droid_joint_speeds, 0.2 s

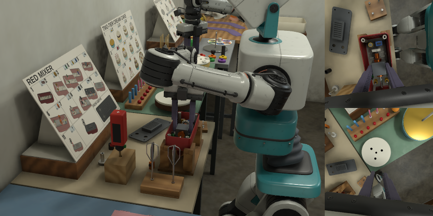R joints 134 71 -110 118 -68 103 -93, 351 -328 1047, 0 0 -100, -65 -76 0, 30. L joints 108 25 -100 125 103 -79 6, 310 60 932, 0 0 -100, -100 1 0, 44. Torso joints 332. Base. Camera 114 1247 1549, 20 -89 -41, -97 -23 1

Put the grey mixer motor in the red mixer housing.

[0.00, 0.00, 0.00, -0.01, 0.00, 0.00, 0.00, 0.77, -0.03, 0.00, -0.03, -0.01, -0.05, 0.02, -0.01, 0.74, 0.000, 0.000, 0.000, 0.00]
